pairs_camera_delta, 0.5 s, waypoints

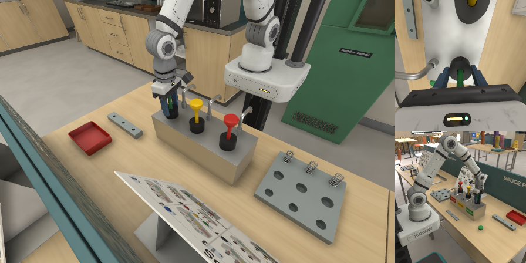R -99 -87 660, 2 71 70, -43 64 -64, 52. Base. Camera 556, -2 -72 -70

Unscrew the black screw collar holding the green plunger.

position x=+0 y=-3 z=-3 rotation rx=-0.1 ry=-3.7 rz=-3.7 grip=-10 | base forward=+0 left=+0 turn_left=+0.0
